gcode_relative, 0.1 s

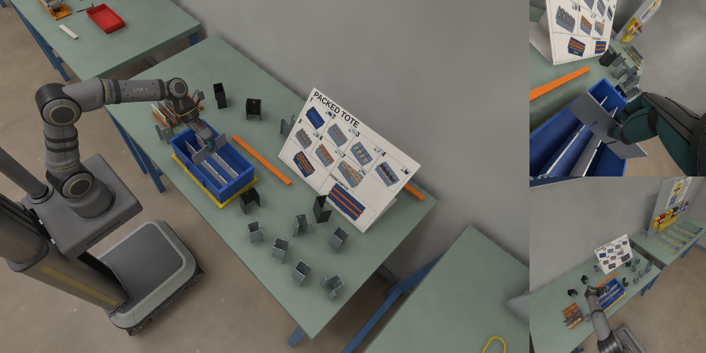R 458 -170 142, 0 -6 -100, -3 -100 6, 0, tips 11 34 104, 17 44 105, 4 45 105. Base. Camera 135 -785 1031, 36 38 -85, 73 -68 0

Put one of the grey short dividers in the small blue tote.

G91 G1 X0.3 Y-0.6 Z-2.0
